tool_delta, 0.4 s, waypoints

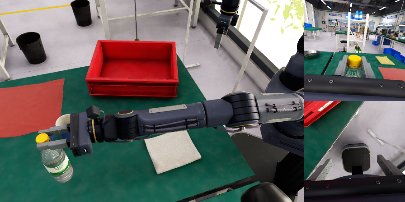R 307 559 868, 0 100 0, 46 0 89, 110. L -279 518 323, -97 0 -22, -22 1 97, 30. Camera 791, 1 75 67, 100 -1 0

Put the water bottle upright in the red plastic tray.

R500500500500500500500 L569596462486500499492
